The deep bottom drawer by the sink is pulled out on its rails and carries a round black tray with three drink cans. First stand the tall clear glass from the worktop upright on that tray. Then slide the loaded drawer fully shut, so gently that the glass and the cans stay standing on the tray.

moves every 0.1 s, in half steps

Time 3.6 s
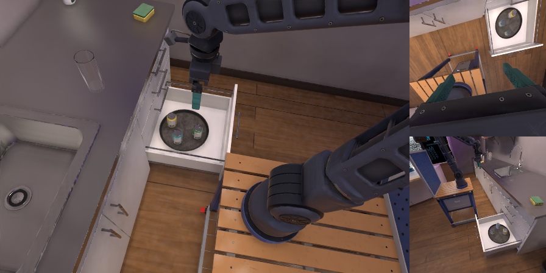C559 R510632365500600500517500599110e602519298

hold
R498500502
R494498503
R485498508
R478498513
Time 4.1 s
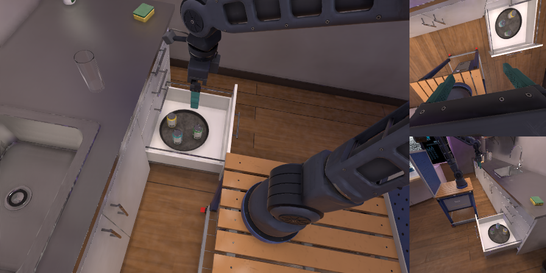C559 R509632366500600500517500599110e601519298

R467500520
R459500525
R446500529
R437500534
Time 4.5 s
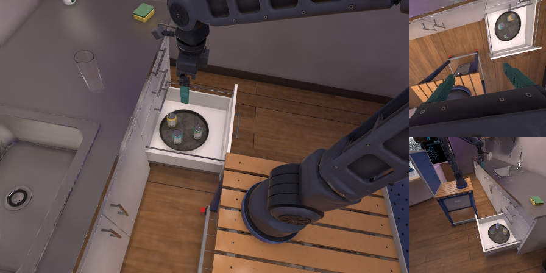C559 R501632371500600500517500599110e592517301

R428500539
R424500545
R417500550
R409498553
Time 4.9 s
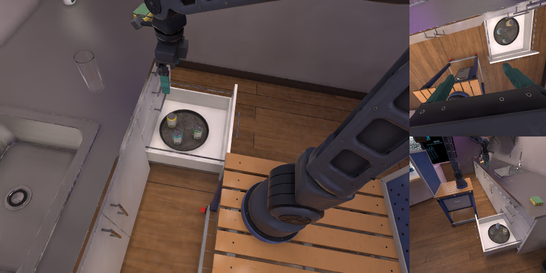C559 R488632378500600500517500599110e575517304

R402498556
R398500558
R396502559
R391504561
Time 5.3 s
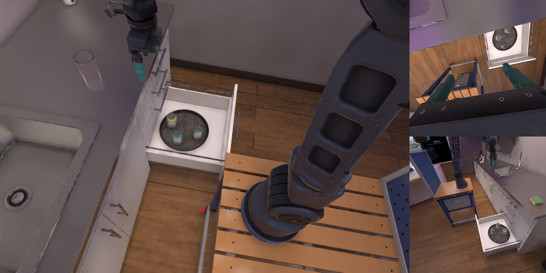C559 R470632388500600500517500599110e555518309

R389504562
R387502562
R389500560
R391498561
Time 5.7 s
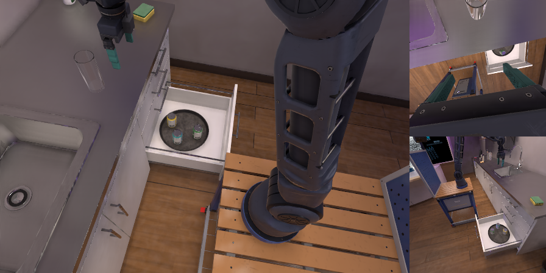C559 R451632399500600500517500599110e534524315

R394502557
R398506556
R404510554
R409512551e413550535
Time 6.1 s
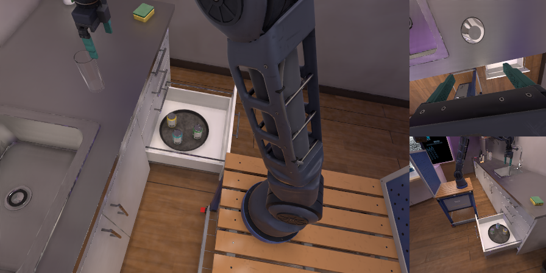C559 R433633409500600500517500599110e517532322

R414514545
R420518542
R433522538
R445528533
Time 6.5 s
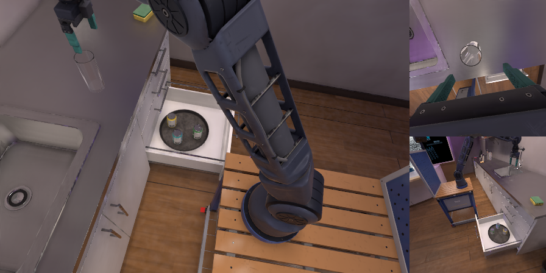C559 R420636416500600500517500599110e504541328

R457530523
R468530516
R479526509
R489520505
